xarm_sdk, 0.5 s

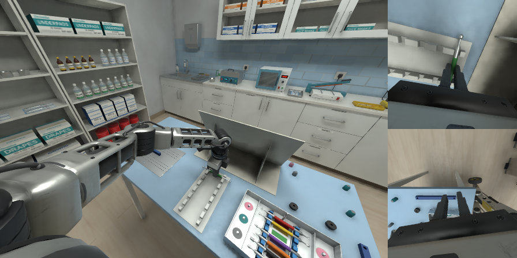R 300 -421 150, 0 0 -100, -100 -9 0, 22. L 518 127 21, 0 1 -100, 99 -14 0, 9. Base. Camera 119 40 533, 74 38 -55, 46 -89 0
right.set_servo_cartesian([300.3, -420.5, 149.6, -180.0, -0.1, -84.7])
right.set_gripper_position(172)
left.set_servo_cartesian([518.2, 127.4, 21.2, 180.0, -0.4, 82.2])
left.set_gripper_position(67)
base.move(0.0, 0.0, 0.0)

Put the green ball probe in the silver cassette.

left.set_servo_cartesian([515.4, 120.4, 67.1, 180.0, -0.4, 82.2])
left.set_gripper_position(44)
